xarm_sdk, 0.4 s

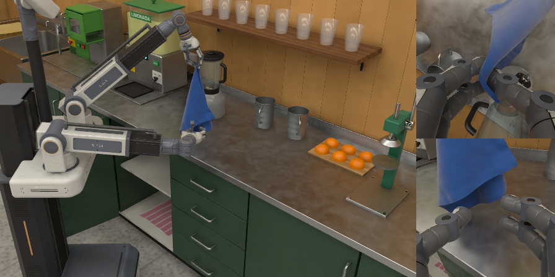R 621 76 1060, 18 96 -19, 98 -18 0, 28, tips 0 -23 145, 12 22 147, -12 22 147. L 629 271 1313, 35 5 -94, -90 28 -32, 0, tips 0 7 146, 12 -5 148, -12 -3 147. Camera 628 -1809 2073, 2 87 -49, 100 -2 1
right.set_servo_cartesian([620.6, 75.8, 1060.2, 179.1, -78.8, 80.5])
right.set_gripper_position(192)
right.move_thumb(0.0, -23.4, 145.3)
right.move_index(11.5, 22.5, 146.6)
right.move_middle(-11.5, 21.9, 146.5)
left.set_servo_cartesian([629.0, 270.8, 1313.4, -161.2, 8.2, -104.7])
left.set_gripper_position(0)
left.move_thumb(0.0, 7.3, 145.8)
left.move_index(11.5, -4.6, 147.7)
left.move_middle(-11.5, -2.8, 146.9)

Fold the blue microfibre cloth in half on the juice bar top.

right.set_servo_cartesian([603.2, 81.9, 1065.4, 179.8, -79.3, 80.3])
right.move_thumb(0.0, -23.7, 145.4)
right.move_index(11.5, 22.5, 146.8)
right.move_middle(-11.5, 21.8, 146.6)
left.set_servo_cartesian([631.7, 271.2, 1315.5, -163.8, 12.3, -118.2])
left.move_thumb(0.0, -16.6, 132.0)
left.move_index(11.5, 16.1, 136.6)
left.move_middle(-11.5, 15.8, 136.9)
